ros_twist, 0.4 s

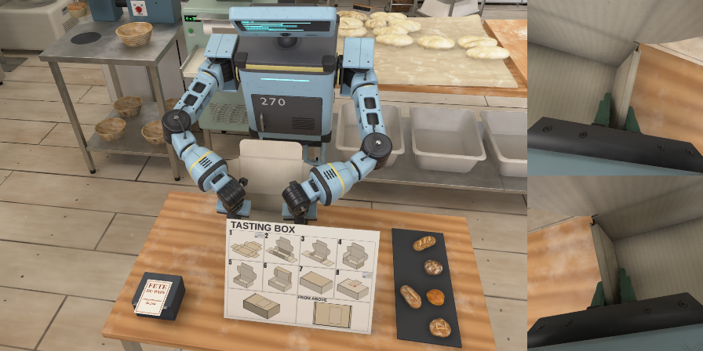R 454 -137 23, -40 -9 -91, -1 100 -9, 15. L 449 100 24, -40 6 -91, -4 100 9, 16. Base. Camera 1544 196 1164, -75 -15 -64, -17 98 -4

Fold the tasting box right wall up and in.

right_twist: {linear: {x: 0.009, y: -0.002, z: 0.025}, angular: {x: 0.09, y: -0.01, z: -0.01}}
right_gripper: {position: 0.040}
left_twist: {linear: {x: 0.006, y: 0.002, z: 0.025}, angular: {x: -0.08, y: 0.01, z: -0.01}}
left_gripper: {position: 0.040}
cmd_vel: {linear: {x: 0.000, y: 0.000}, angular: {z: 0.000}}
